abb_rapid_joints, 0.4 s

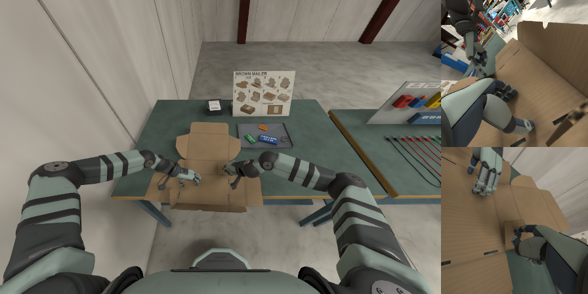R joints 66 35 96 102 48 35 -78, 491 -53 907, 0 -1 -100, 82 57 -1, 0, tips 28 66 79, 25 93 101, 4 34 54, -8 32 50. L joints 85 44 62 90 29 -20 -121, 458 151 874, -5 -2 -100, -13 99 -1, 58, tips 13 -3 104, 18 -73 105, 4 -73 104, -10 -75 102. Torso joints 829. Base. Head 0 50. Camera 127 0 1558, 64 0 -77, 0 -100 0
T_ROB_R: MoveAbsJ [66.0,35.0,96.4,102.4,48.1,34.9,-78.0], vmax, fine, tool0;
T_ROB_R: g_MoveTo 0.0;
T_ROB_R: Set_thumb [27.8,66.0,79.2];
T_ROB_R: Set_index [25.3,93.4,101.3];
T_ROB_R: Set_middle [4.3,33.6,53.7];
T_ROB_R: Set_ring [-8.1,31.5,49.7];
T_ROB_L: MoveAbsJ [85.4,44.2,61.6,90.3,28.8,-20.4,-121.1], vmax, fine, tool0;
T_ROB_L: g_MoveTo 57.8;
T_ROB_L: Set_thumb [13.2,-2.7,103.9];
T_ROB_L: Set_index [17.5,-73.1,105.3];
T_ROB_L: Set_middle [3.8,-73.0,103.9];
T_ROB_L: Set_ring [-10.3,-74.9,102.3];
Set_torso [828.8];
Set_base [0.0,0.0,0.0];
Set_head [0.1,50.0];

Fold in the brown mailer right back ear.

T_ROB_R: MoveAbsJ [66.0,35.1,95.4,102.8,45.4,35.5,-79.3], vmax, fine, tool0;
T_ROB_R: Set_thumb [27.8,65.9,79.1];
T_ROB_R: Set_index [23.5,92.4,102.2];
T_ROB_R: Set_middle [4.3,33.5,53.2];
T_ROB_R: Set_ring [-8.5,31.4,49.8];
T_ROB_L: MoveAbsJ [84.2,43.6,61.2,88.8,28.4,-20.8,-121.4], vmax, fine, tool0;
T_ROB_L: g_MoveTo 55.8;
T_ROB_L: Set_thumb [12.3,-5.4,104.0];
T_ROB_L: Set_index [17.6,-74.1,105.3];
T_ROB_L: Set_middle [3.1,-73.4,105.2];
T_ROB_L: Set_ring [-10.4,-74.7,102.3];
Set_torso [828.0];
Set_base [0.0,-0.1,0.0];
Set_head [0.0,49.9];
